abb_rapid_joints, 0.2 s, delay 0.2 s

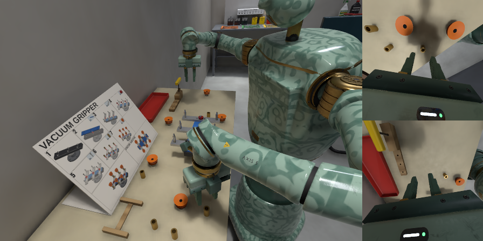R joints 96 83 -70 129 -127 129 110, 358 -360 180, 0 0 -100, -95 31 -1, 28. L joints 100 60 -94 114 122 -104 8, 453 282 89, -1 -1 -100, -98 -21 1, 38. Torso joints 286. Base. Camera 545 597 566, -10 -83 -55, -98 17 -7
T_ROB_R: MoveAbsJ [95.5,82.5,-70.0,129.4,-126.5,128.7,109.7], vmax, fine, tool0;
T_ROB_R: g_MoveTo 28.4;
T_ROB_L: MoveAbsJ [100.3,60.3,-94.2,113.7,122.3,-104.1,7.9], vmax, fine, tool0;
T_ROB_L: g_MoveTo 38.4;
Set_torso [285.9];
Set_base [0.0,0.0,0.0];

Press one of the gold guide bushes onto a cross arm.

T_ROB_R: MoveAbsJ [95.7,82.3,-70.0,129.4,-127.0,129.1,109.6], vmax, fine, tool0;
T_ROB_L: MoveAbsJ [97.5,60.3,-94.4,113.7,118.7,-101.6,7.0], vmax, fine, tool0;
Set_base [0.1,-0.1,0.0];
